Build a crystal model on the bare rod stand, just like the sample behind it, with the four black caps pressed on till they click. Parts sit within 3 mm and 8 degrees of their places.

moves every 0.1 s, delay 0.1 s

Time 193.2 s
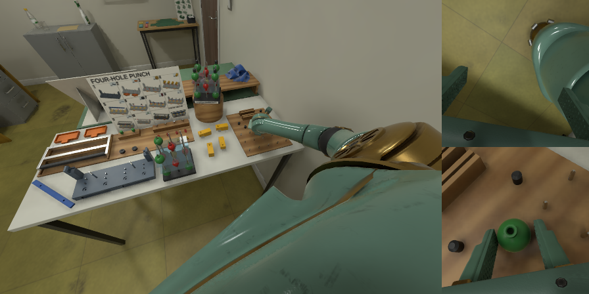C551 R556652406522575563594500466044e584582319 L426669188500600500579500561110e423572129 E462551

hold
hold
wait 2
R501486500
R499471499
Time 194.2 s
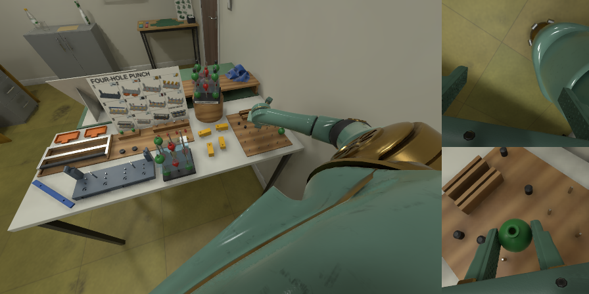C551 R550636404519574564596500471037e589575320 L426669188500600500579500561110e423572129 E462551

R451482482500487500500
R450483481500487500500
R451483480500487500500
R452482481500488500500
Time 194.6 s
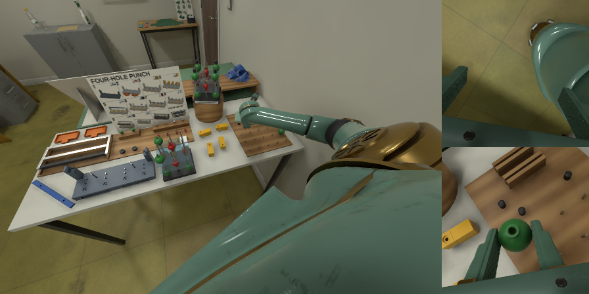C551 R530628396507574567599500489037e587576321 L426669188500600500579500561110e423572129 E462551

R452482480500487501500
R451483480500487501500
R451484481500487500500
R451484481500488500500
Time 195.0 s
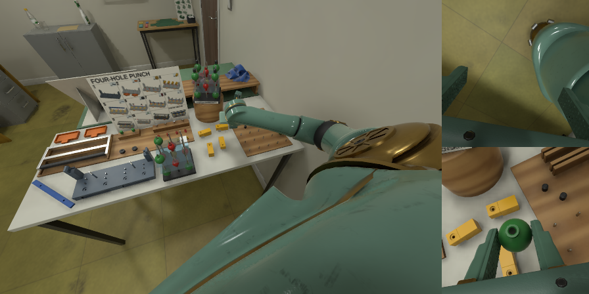C551 R509621388495574567600500508037e580580323 L426669188500600500579500561110e423572129 E462551

R451483480500488500500
R452483480500487500500
R452483480500487501500e470509504
R451483479500487501500
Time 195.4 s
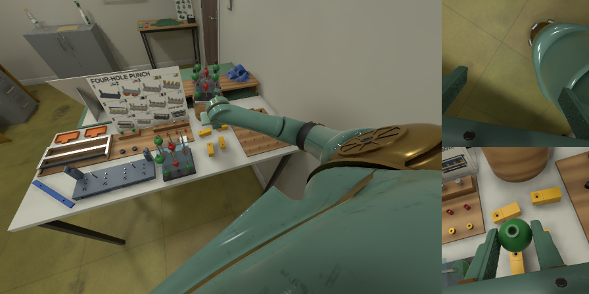C551 R488614380482574565596500526037e568583326 L426669188500600500579500561110e423572129 E462551

R451483479500487500500
R452484479500487500500
R453485480500488500500
R456488481500489501500
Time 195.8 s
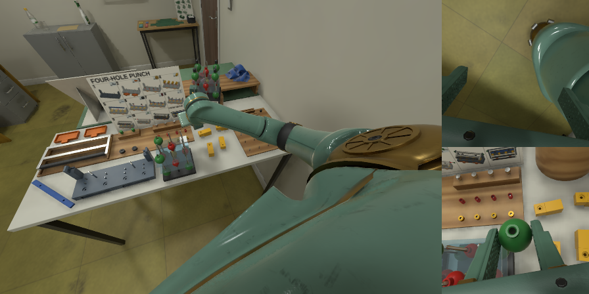C551 R467607371471574560590500544037e553585328 L426669188500600500579500561110e423572129 E462551

R469500486500492501500
R485511493500495500500
R496510498
R500504500
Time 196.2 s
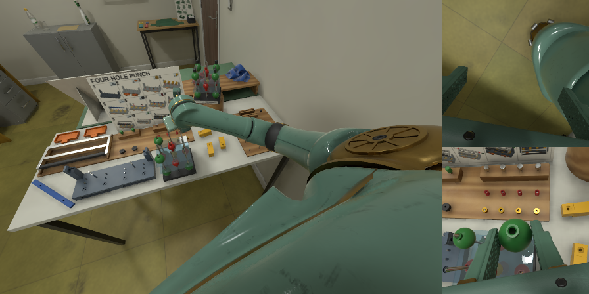C551 R455608366465574557585500553037e544586328 L426669188500600500579500561110e423572129 E462551

hold
hold
hold
R501502500
R501504500
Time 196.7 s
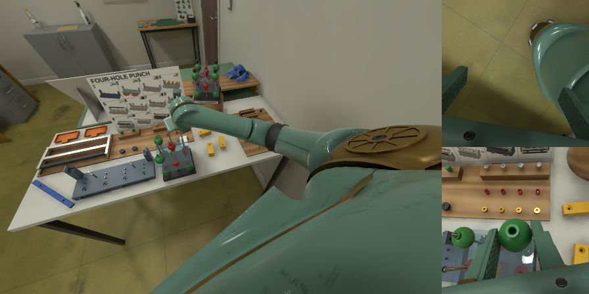C551 R455608366464574557585500553037e544586328 L426669188500600500579500561110e423572129 E462551

R500505500
R500505500
R500505500
R500505500
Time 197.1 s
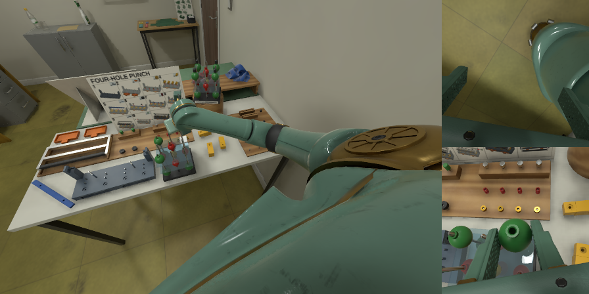C551 R455610366464574557585500553037e545586327 L426669188500600500579500561110e423572129 E462551

hold
hold
R501501500
R500510500
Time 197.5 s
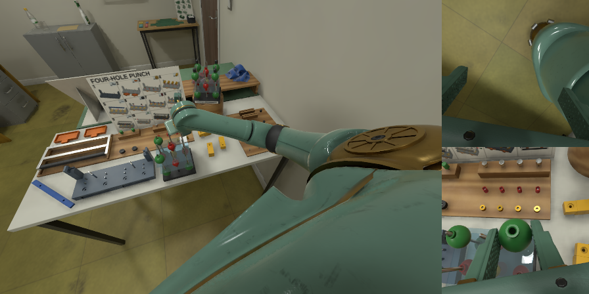C551 R455612366464574557585500553037e545587327 L426669188500600500579500561110e423572129 E462551

R500519500
R500522499
R500521500
R500517500
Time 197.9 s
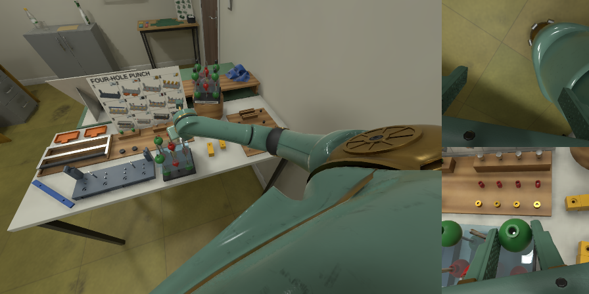C551 R455619366465574557585500553037e546588326 L426669188500600500579500561110e423572129 E462551

R500512499500500501514
R500506499500500501513
hold
hold
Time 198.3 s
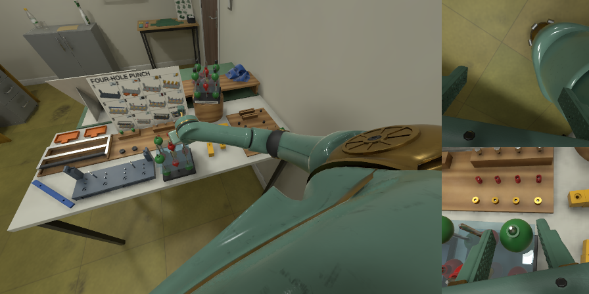C551 R455624366464574557585500553050e546590325 L426669188500600500579500561110e423572129 E462551

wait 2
R501485500
R501470501
R504459502500502500500e496492506
R511458504500504499503e499493506
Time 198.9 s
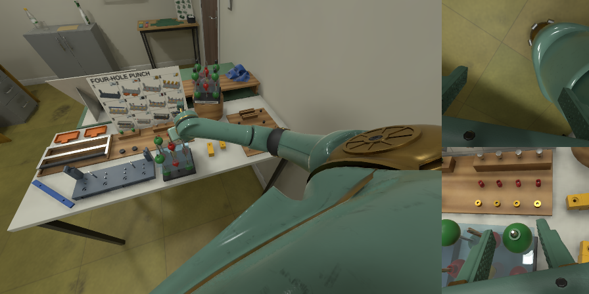C551 R455618366464574557585501553050e546588326 L426669188500600500579500561110e423572129 E462551

R528474508500509499500e512496503
R545497513500514500495e526501498
R553510515500516500500
R554513516500517500500
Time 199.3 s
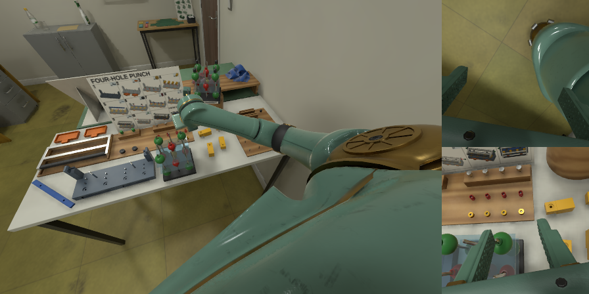C551 R467608370471574561591500542048e551587327 L426669188500600500579500561110e424572129 E462551

R553513516500517500500
R554513515500517499500
R554513515500517499500
R554513515500517500503
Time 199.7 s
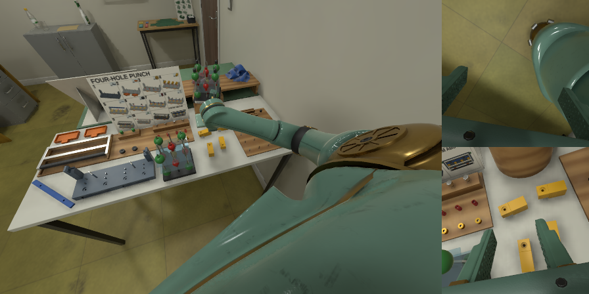C551 R490613376487574566598501519048e566586324 L426669188500600500579500561110e423572129 E462551

R554512515500517500500
R553512514500517499494
R553512513499517499500
R552512513500516500500
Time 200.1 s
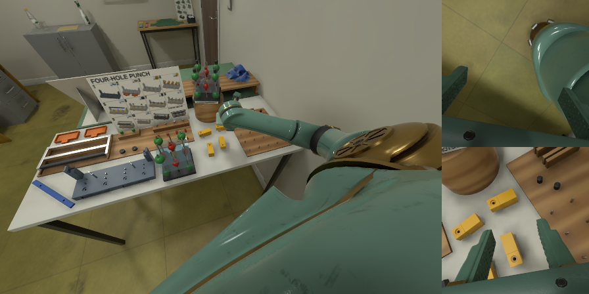C551 R513619382504574567600501494051e579583322 L426669188500600500579500561110e423572129 E462551

R552512513500516500500
R553513514500517499500
R553513513500517499500e516492494
R553512513500516500500e514492494
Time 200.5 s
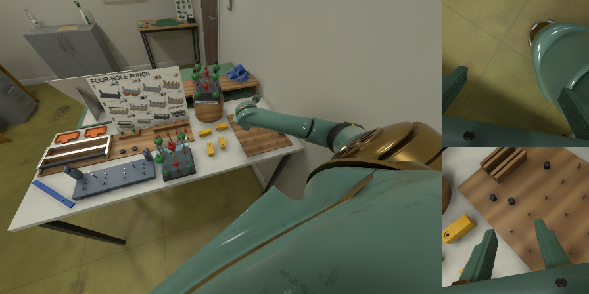C551 R535624388520574564595501470045e588578319 L426669188500600500579500561110e423572129 E462551

R553512513500516500500e512491496
R553512513500517500500
R552512512500517499500
R552512512500516499500
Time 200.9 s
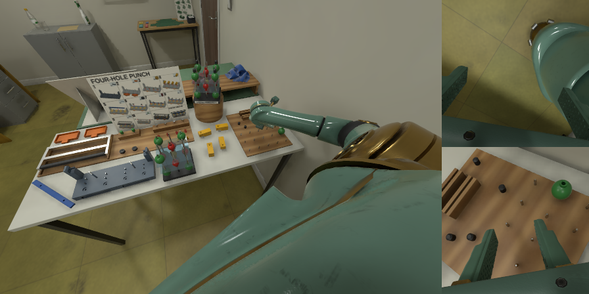C551 R558630394535574557585501447045e594574317 L426669188500600500579500561110e423572129 E462551

R551512512500516500500
R548510512500516500500
R537508509500512500500
R525505506500508500500
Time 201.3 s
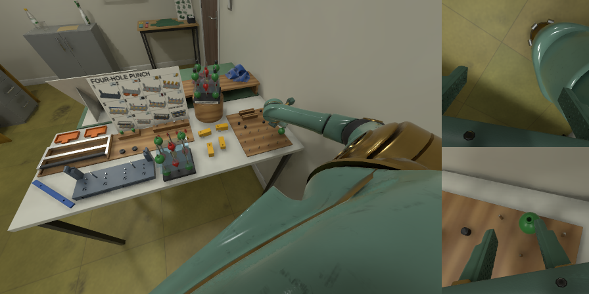C551 R580635399548574547570501428045e595573317 L426669188500600500579500561110e423572129 E462551

R512502503
hold
R500500499
hold
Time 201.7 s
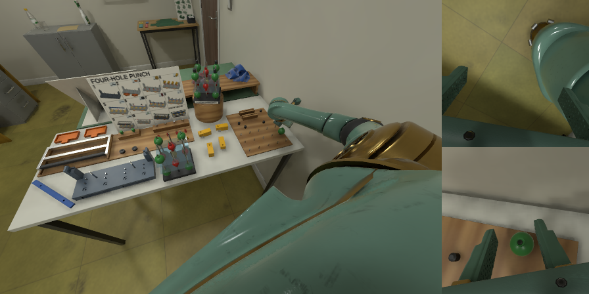C551 R587637401551574543564501424045e594573318 L426669188500600500579500561110e423572129 E462551

R500501500
R499508500
R499518499
R499526499
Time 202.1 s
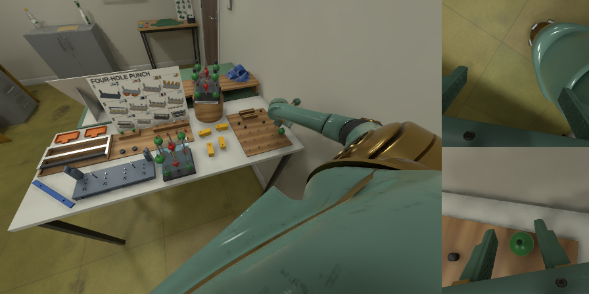C551 R587638400551574543564501424045e594573318 L426669188500600500579500561110e423572129 E462551

R500529499
R500524499
R499516499
R499509499
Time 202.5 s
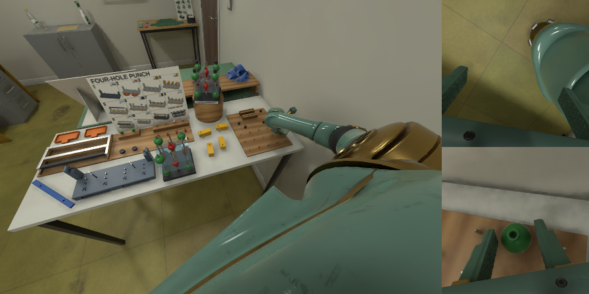C551 R587649400551574543564500423045e589579317 L426669188500600500579500561110e423572129 E462551

R500504500
hold
hold
R500499500500500500482
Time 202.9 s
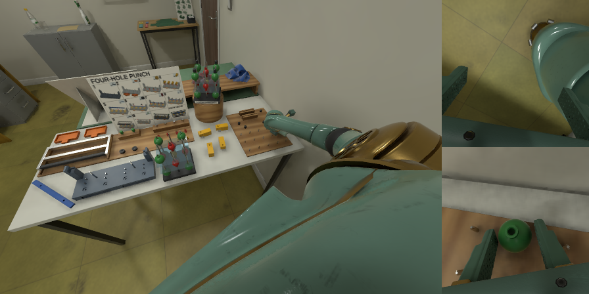C551 R587652400551574543565500424045e587581317 L426669188500600500579500561110e423572129 E462551

hold
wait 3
R500500499500500500490
hold
hold
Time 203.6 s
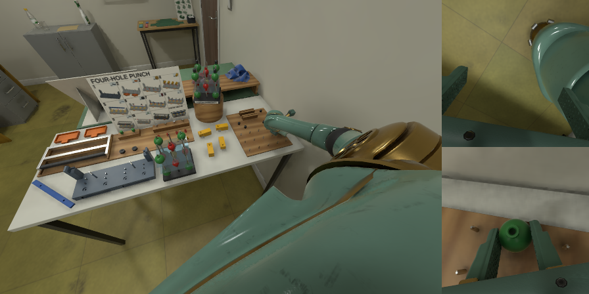C551 R587652400551574543565500424035e588581317 L426669188500600500579500561110e423572129 E462551

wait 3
R500500499
hold
hold
R500486499
R498471499
R490461495500498500500
R479459491500495500500
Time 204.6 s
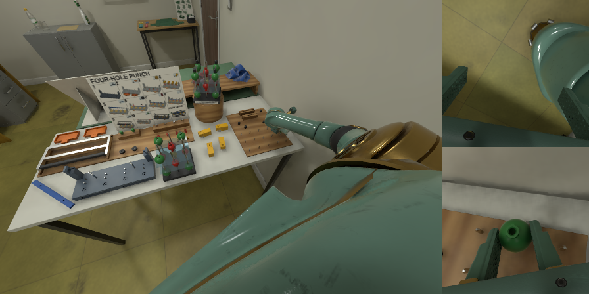C551 R586646400551574544565501424035e591578317 L426669188500600500579500561110e423572128 E462551

R467468485500491500500
R457479481500488500500
R452485478500487500500
R451487477499487500500
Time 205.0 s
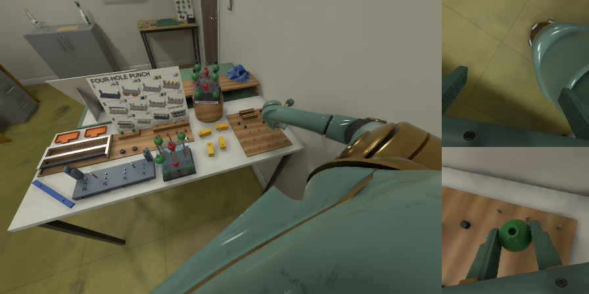C551 R573633394545574550574501433035e596571316 L426669188500600500579500561110e423572129 E462551

R450487476499487500500
R450486477500486500500
R451485477501486500500
R450486477500486500500
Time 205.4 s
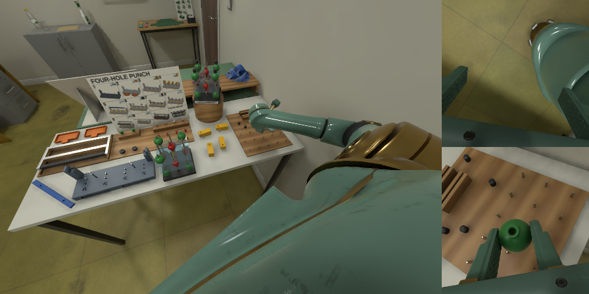C551 R552627384534574557586500448035e595574316 L426669188500600500579500561110e423572129 E462551

R450486477500487500500
R450486477500487500500
R451486477500487500500e475522500
R451486477500486500500e472522500
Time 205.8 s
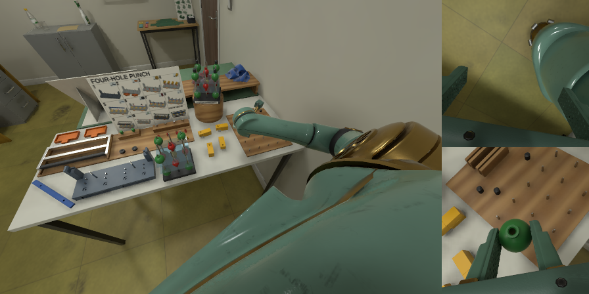C551 R531621374523574563594500466035e587582317 L426669188500600500579500561110e423572129 E462551

R450486477500486500500
R450486476500487501500
R451486476500487501500
R450486476500486500500
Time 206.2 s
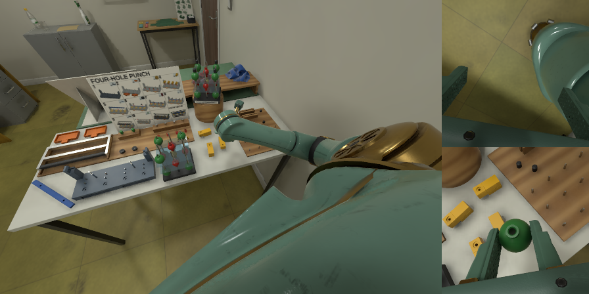C551 R510615364509574566599500486035e574591317 L426669188500600500579500561110e423572129 E462551

R450487476500486500500
R451487476500487501500
R451486476500487501500
R451486476500487500500
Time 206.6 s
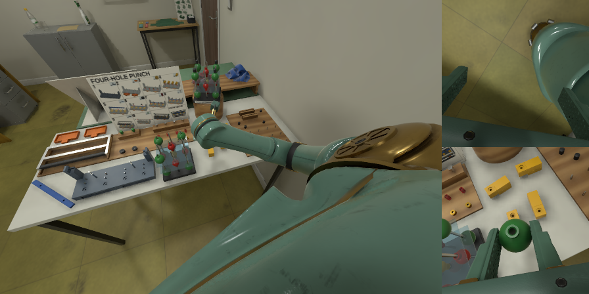C551 R488609354496574567600500506035e557596316 L426669188500600500579500561110e423572129 E462551

R451488476500487500500
R454491477500487501500
R469501484500491501500
R485511492500495501500
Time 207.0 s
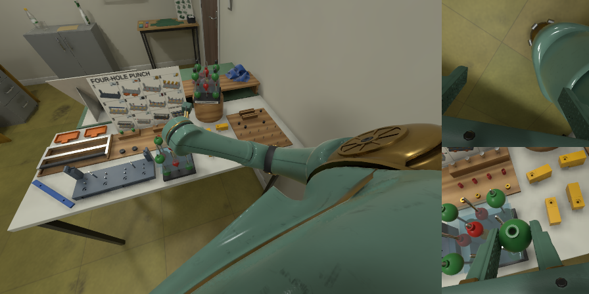C551 R467604344483574565597500525035e539598315 L426669188500600500579500561110e424572129 E462551

R495510498
hold
hold
hold
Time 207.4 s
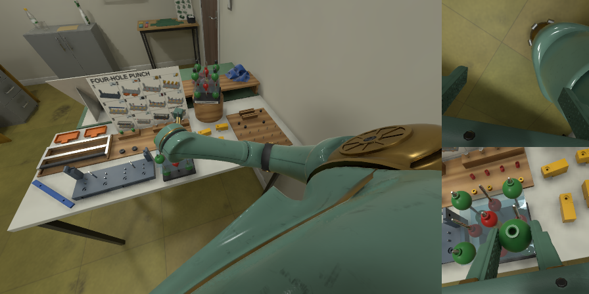C551 R463607342480574564596501529035e538596317 L426669188500600500579500561110e423572129 E462551

hold
hold
R501500501
hold
hold
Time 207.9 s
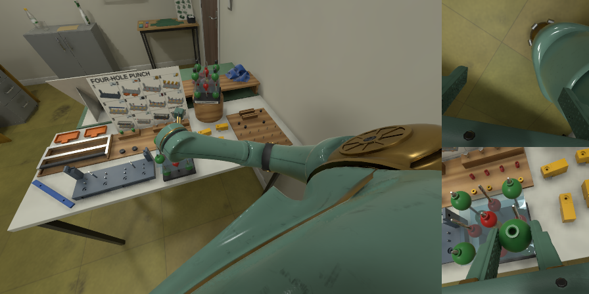C551 R463607342480574564596501529035e539596317 L426669188500600500579500561110e423572129 E462551

hold
R500501500
R500503500
R500504500
R500505500
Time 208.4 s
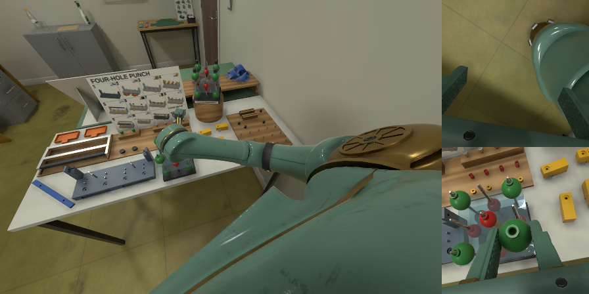C551 R463608342480574564596501529035e539596317 L426669188500600500579500561110e423572129 E462551

R500506500
R500506500
R500504500
hold
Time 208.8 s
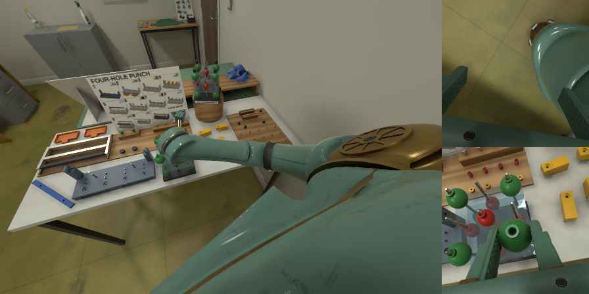C551 R463611342480574564596501529035e540596318 L426669188500600500579500561110e423572129 E462551

R501500500
hold
hold
R500510500
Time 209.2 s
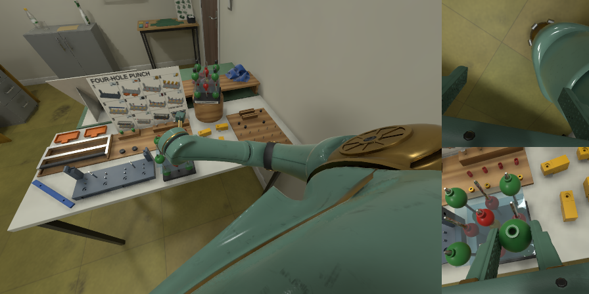C551 R463611342480574564596501529035e541596318 L426669188500600500579500561110e423572129 E462551

R500520500
R501523500
R501520500
R500516500
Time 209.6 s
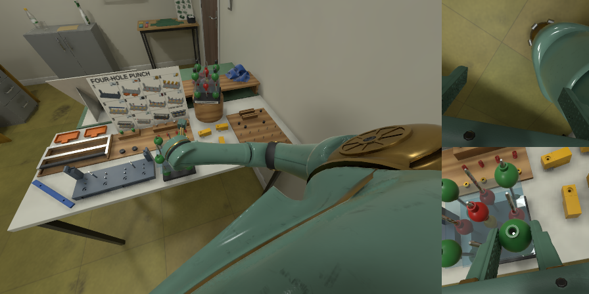C551 R463619342480574564596501529035e543596318 L426669188500600500579500561110e423572129 E462551

R500512500500500500515
hold
R501501499
hold
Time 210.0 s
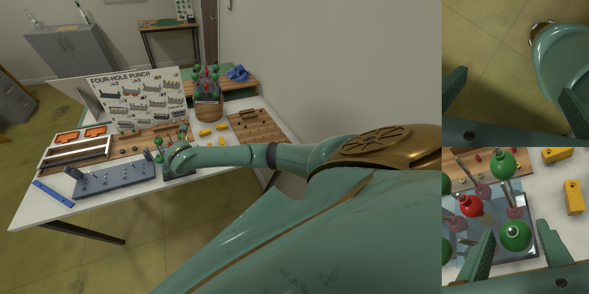C551 R463623342480574564596501529050e544596318 L426669188500600500579500561110e423572129 E462551

R500500500
hold
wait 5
R499499499
hold
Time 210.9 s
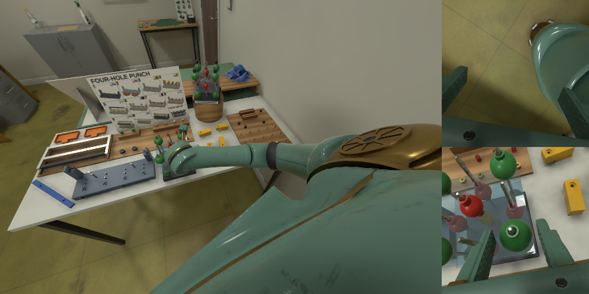C551 R463623342480574564596501529050e544596318 L426669188500600500579500561110e423572129 E462551

hold
hold
R501486500
R502471501
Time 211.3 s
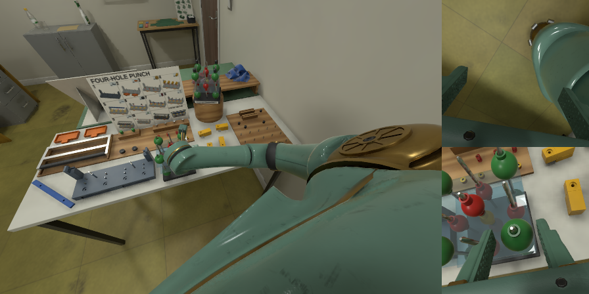C551 R463623342480574564596501529050e544596318 L426669188500600500579500561110e423572129 E462551

R503460503
R506458508500501499503
R517479520500502499500
R527505532500503500493
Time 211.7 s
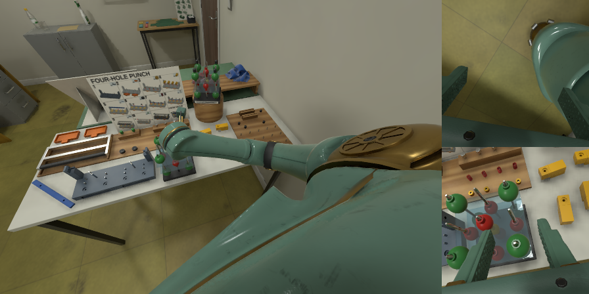C551 R465607345480574564596501529053e541596318 L426669188500600500579500561110e423572129 E462551

R533518540500504500500
R533520540500504500490
R531519538500503500500
R531519537500503500500
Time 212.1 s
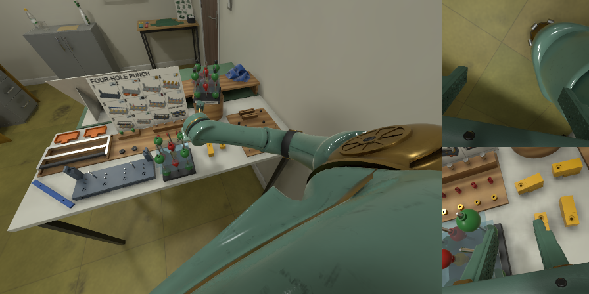C551 R478614361484575565597500523043e556589324 L426669188500600500579500561110e423572129 E462551

R531519538500504500500
R531520538500504500497
R531520538500503500507
R532520538500503500500
